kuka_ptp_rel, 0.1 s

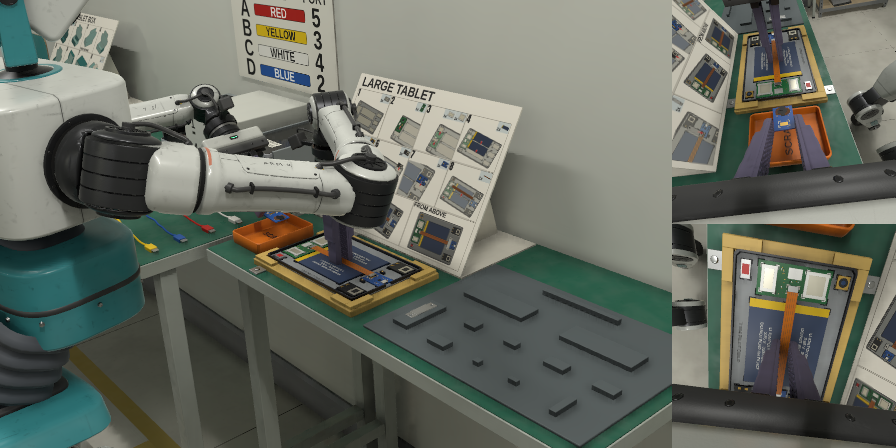R joints 71 26 -73 85 72 -97 -26, 511 -126 26, 0 0 -100, 99 -15 0, 13. L joints 61 34 -59 69 -70 78 -74, 535 83 61, -11 -75 -66, -99 14 0, 31. Torso joints 281. Base. Camera -445 -1085 654, 65 65 -39, 69 -72 -7

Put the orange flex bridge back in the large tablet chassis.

R: GRIP(28.1)
L: GRIP(26.2)
